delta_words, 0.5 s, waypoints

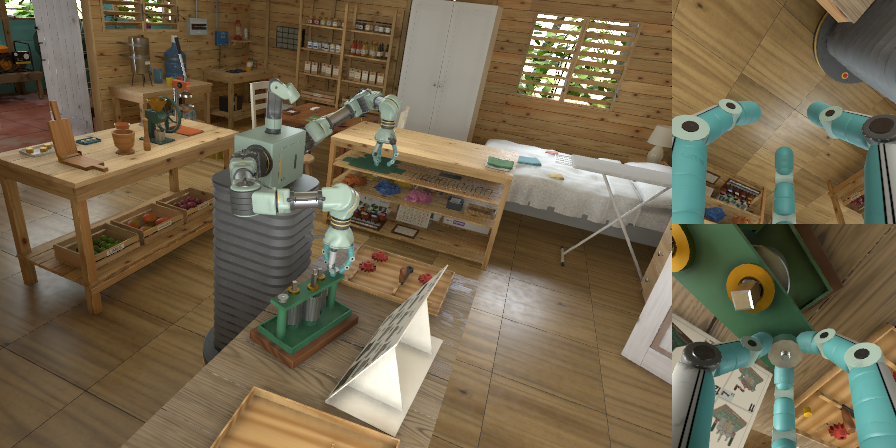R 74 730 1198, 1 100 -1, 31 0 95, 22, tips 0 -19 146, 17 10 146, -15 9 146. L 260 581 1872, 0 100 0, -73 -1 -68, 46, tips 0 31 146, 27 -15 147, -27 -15 147. Base. Camera 910, 5 43 90, 99 -10 0

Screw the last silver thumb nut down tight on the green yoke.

R left 4 cw 73 close 15t500517491i477487486m518487488 L left 1 up 1 tipaway 0 open 1t500500500i500499500m500500500 B500500500
